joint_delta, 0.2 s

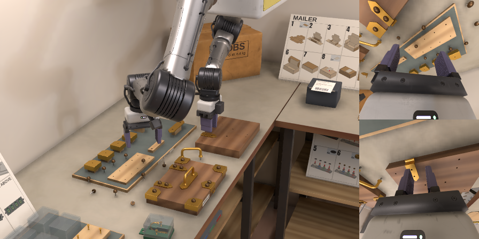R joints 28 18 -109 105 21 -80 -75, 129 -14 858, 0 1 -100, 0 -100 -1, 30. L joints -15 49 -37 123 26 -78 1, 212 282 921, 0 0 -100, 73 68 0, 81. Torso joints 587. Base. Camera -539 1464 1648, 42 -80 -43, -89 -46 -1

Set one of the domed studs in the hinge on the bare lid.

R500577518563488502544500 L525439482429472515504464 B500500500
